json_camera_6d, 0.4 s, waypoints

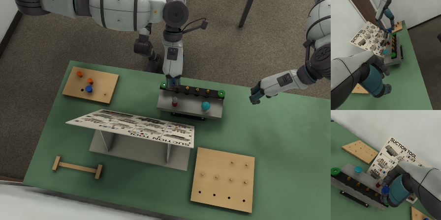R 37 -120 894, 3 36 93, -19 92 -34, 19, tips 21 36 153, 34 76 155, 8 76 154. L 372 -52 881, 4 36 93, 97 -23 5, 29, tips 21 -33 153, 33 -82 155, 9 -83 154. Base. Camera 1772, -3 -36 -93
{"right": {"position": [0.037, -0.120, 0.894], "rotation": [0.982, 0.164, -0.094, -0.187, 0.920, -0.345], "gripper": 0.019, "thumb": [0.021, 0.036, 0.153], "index": [0.034, 0.076, 0.155], "middle": [0.008, 0.076, 0.154]}, "left": {"position": [0.372, -0.052, 0.881], "rotation": [-0.238, -0.904, 0.356, 0.971, -0.235, 0.052], "gripper": 0.029, "thumb": [0.021, -0.033, 0.153], "index": [0.033, -0.082, 0.155], "middle": [0.009, -0.083, 0.154]}, "base": [0.000, 0.000, 0.000]}

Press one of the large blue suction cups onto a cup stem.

{"right": {"position": [0.130, -0.106, 0.888], "rotation": [0.982, 0.161, -0.098, -0.186, 0.919, -0.348], "gripper": 0.005, "thumb": [0.022, 0.049, 0.149], "index": [0.032, 0.069, 0.152], "middle": [0.008, 0.069, 0.151]}, "left": {"position": [0.372, -0.052, 0.881], "rotation": [-0.238, -0.904, 0.356, 0.971, -0.234, 0.054], "gripper": 0.029, "thumb": [0.022, -0.033, 0.153], "index": [0.033, -0.082, 0.155], "middle": [0.009, -0.083, 0.154]}, "base": [0.000, 0.000, 0.000]}
